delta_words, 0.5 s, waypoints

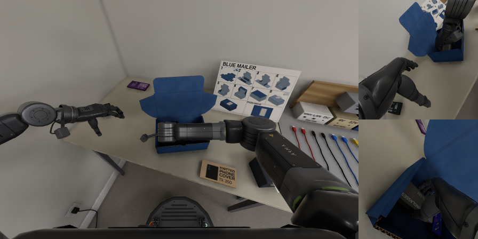R -38 579 371, 20 98 3, -18 0 98, 53, tips 16 13 124, 21 81 126, 4 81 125, -12 80 122, -27 77 109. L -299 437 339, 15 98 15, -69 21 -70, 96, tips 15 13 123, 21 -104 125, 4 -106 125, -13 -106 121, -28 -105 102. Base. Head 0 49. Camera 1409, 0 76 64, 100 0 0

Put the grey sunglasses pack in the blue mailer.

R down 2 tipaway 0 open 5t500497500i500503500m500502500r500503500l500503500 L right 0 tipaway 0t500500500i500498500m499500500l500500500 B500500500 E500500
